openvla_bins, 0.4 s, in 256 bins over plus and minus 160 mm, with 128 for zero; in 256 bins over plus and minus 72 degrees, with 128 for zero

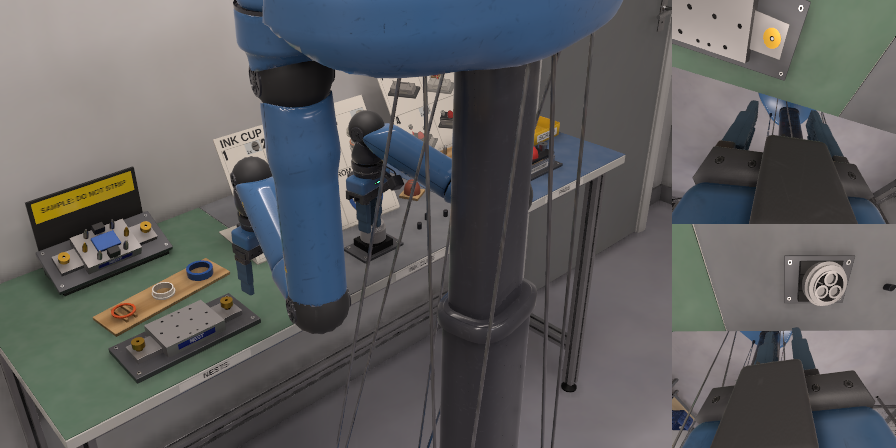R 73 -1 1707, 5 87 50, 65 -40 64, 24. L -144 107 1540, 4 87 50, 69 -39 61, 70. Base. Camera 968, -5 -87 -50

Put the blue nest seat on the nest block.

128 128 128 128 128 128 66 128 128 128 128 128 128 191 130 115 127
